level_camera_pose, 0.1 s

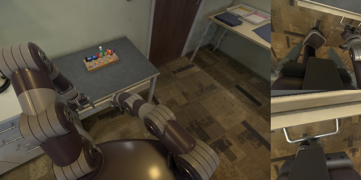R -121 910 494, 3 95 32, 85 -19 49, 0. L -303 682 333, 14 99 -7, 86 -9 50, 92. Base. Head 0 54. Camera 1616, 0 81 58, 100 0 0
R470728374503595532585481549000 L424670333514599493586491550092 B500500500 E500500

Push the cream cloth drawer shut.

R469728374502594533585481549000 L424671333
